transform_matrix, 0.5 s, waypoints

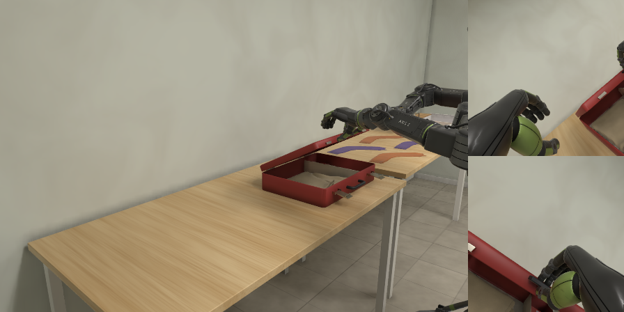R 555 -6 281, 65 1 -76, 76 1 65, 5, tips 16 33 125, 21 53 125, 4 52 125, -12 58 121, -28 50 109. L 423 338 353, 62 -18 -76, -74 19 -64, 42, tips 15 -18 125, 21 -76 125, 4 -75 125, -13 -76 121, -28 -78 109. Base. Camera -226 1513 628, 67 -69 -26, -72 -69 -2
right matrix: -0.009 0.759 0.651 0.555 1.000 0.007 0.006 -0.006 0.000 0.651 -0.759 0.281; gripper: 0.005; thumb: 0.016 0.033 0.125; index: 0.021 0.053 0.125; middle: 0.004 0.052 0.125; ring: -0.012 0.058 0.121; little: -0.028 0.050 0.109
left matrix: -0.264 -0.740 0.619 0.423 -0.964 0.193 -0.181 0.338 0.014 -0.645 -0.764 0.353; gripper: 0.042; thumb: 0.015 -0.018 0.125; index: 0.021 -0.076 0.125; middle: 0.004 -0.075 0.125; ring: -0.013 -0.076 0.121; little: -0.028 -0.078 0.109
base: 0.000 0.000 0.000

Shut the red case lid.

right matrix: -0.005 0.723 0.691 0.521 1.000 0.002 0.006 -0.006 0.003 0.691 -0.723 0.203; gripper: 0.000; thumb: 0.019 0.046 0.121; index: 0.021 0.050 0.125; middle: 0.004 0.050 0.124
left matrix: -0.264 -0.740 0.619 0.424 -0.964 0.193 -0.181 0.339 0.014 -0.645 -0.764 0.353; thumb: 0.015 -0.019 0.125; index: 0.021 -0.075 0.125; middle: 0.004 -0.076 0.125; ring: -0.013 -0.075 0.121; little: -0.028 -0.077 0.109
